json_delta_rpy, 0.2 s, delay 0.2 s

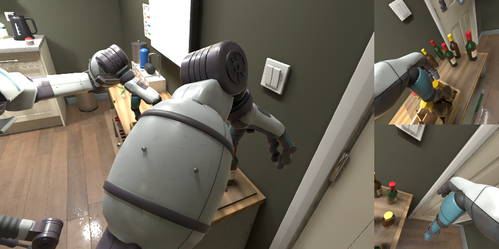R 852 -172 1069, 0 0 -100, 100 0 0, 119, tips 21 -13 152, 30 130 154, 6 130 155. L 621 183 970, 4 -3 -100, -94 34 -5, 33, tips 22 -31 153, 30 -84 155, 5 -84 154. Base. Camera 637 -504 1397, 16 83 -54, 99 -17 4

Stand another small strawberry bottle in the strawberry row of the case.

{"left": {"position": {"x": 9.8, "y": -11.7, "z": 13.4}}}
